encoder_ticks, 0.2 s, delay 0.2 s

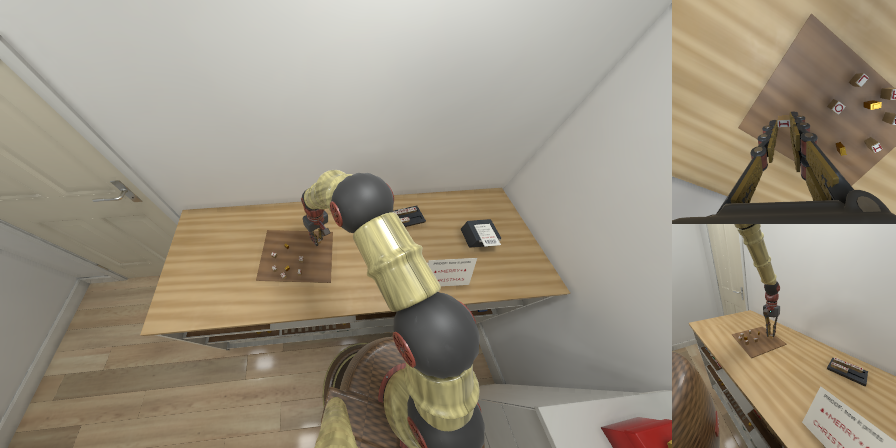R joints -41 35 33 74 1 38 -11, 516 428 933, -1 1 -100, -78 63 1, 19. Torso joints 355. Base. Camera 46 217 1833, 53 14 -84, 26 -96 0
1581,2450,2420,2887,2059,2480,1923,19,355,0,0,2048

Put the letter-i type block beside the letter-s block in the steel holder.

1706,2443,2423,2896,2053,2477,2121,13,355,0,0,2048
